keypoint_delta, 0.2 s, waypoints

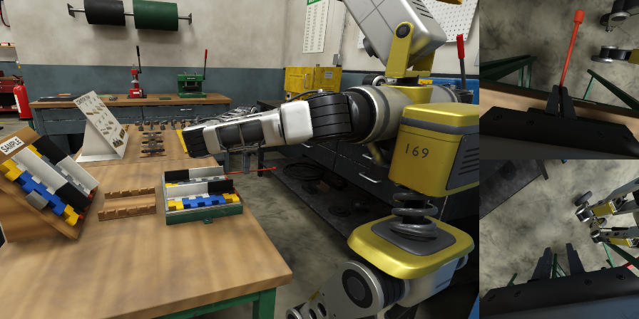R 465 259 941, 0 100 0, 2 0 -100, 28. L 30 366 902, 1 100 0, 31 0 -95, 5. Base. Camera 412, 1 34 94, 100 -2 0

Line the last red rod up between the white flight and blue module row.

R500500499501500500501499500 L494501499498499505500499496 B500500500
